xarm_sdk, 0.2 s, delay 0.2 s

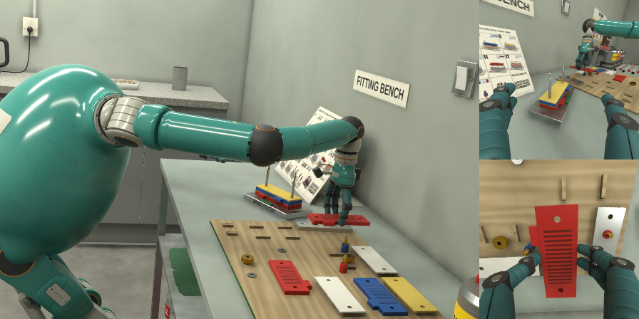R 599 -443 86, 0 0 -100, 34 94 0, 52, tips 0 -35 146, 12 34 146, -12 34 146. L 559 19 129, 42 -90 -8, -91 -42 0, 126, tips 0 75 145, 12 -74 147, -12 -74 147. Base. Camera -479 -1547 583, 54 80 -24, 84 -53 11
right.set_servo_cartesian([599.2, -443.0, 86.0, 179.9, 0.1, 160.0])
right.set_gripper_position(352)
right.move_thumb(0.0, -35.2, 145.6)
right.move_index(11.5, 34.2, 146.4)
right.move_middle(-11.5, 34.2, 146.5)
left.set_servo_cartesian([559.0, 19.4, 129.0, -178.2, -85.1, -67.1])
left.set_gripper_position(850)
left.move_thumb(0.0, 75.1, 145.5)
left.move_index(11.5, -74.1, 146.5)
left.move_middle(-11.5, -74.1, 146.5)
base.move(0.0, 0.0, 0.0)

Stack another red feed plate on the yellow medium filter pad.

right.set_servo_cartesian([599.9, -443.0, 93.2, 180.0, 0.0, 160.0])
right.set_gripper_position(253)
right.move_thumb(0.0, -29.5, 144.8)
right.move_index(11.5, 29.4, 145.6)
right.move_middle(-11.5, 30.1, 145.8)
left.set_servo_cartesian([559.0, 19.4, 128.8, -178.2, -85.1, -67.1])
base.move(-0.1, 0.0, 0.0)
